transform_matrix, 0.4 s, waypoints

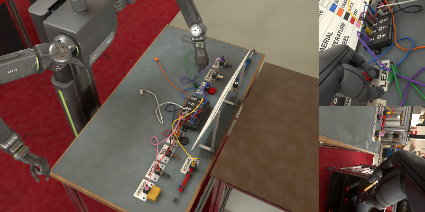R 156 -554 124, 44 -55 -71, 78 62 0, 12, tips 13 22 105, 13 57 105, 6 36 62, -8 34 56, -18 33 50. L 463 311 91, 1 1 -100, -58 81 0, 11, tips 12 -22 104, 13 -56 105, 5 -36 62, -9 -34 55, -18 -33 50. Base. Camera 900 -896 1381, -31 55 -78, 89 46 -3
right matrix: -0.442 0.783 0.438 0.156 0.554 0.622 -0.553 -0.554 -0.705 -0.002 -0.709 0.124; gripper: 0.012; thumb: 0.013 0.022 0.105; index: 0.013 0.057 0.105; middle: 0.006 0.036 0.062; ring: -0.008 0.034 0.056; little: -0.018 0.033 0.050
left matrix: -0.811 -0.585 0.014 0.463 -0.585 0.811 0.011 0.311 -0.018 0.000 -1.000 0.091; gripper: 0.011; thumb: 0.012 -0.022 0.104; index: 0.013 -0.056 0.105; middle: 0.005 -0.036 0.062; ring: -0.009 -0.034 0.055; little: -0.018 -0.033 0.050
base: 0.000 0.000 0.000

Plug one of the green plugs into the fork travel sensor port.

right matrix: -0.441 0.783 0.439 0.156 0.555 0.622 -0.553 -0.554 -0.706 0.000 -0.709 0.123; middle: 0.005 0.037 0.062; ring: -0.008 0.034 0.055
left matrix: -0.805 -0.594 -0.002 0.464 -0.594 0.805 -0.001 0.313 0.002 0.001 -1.000 0.081
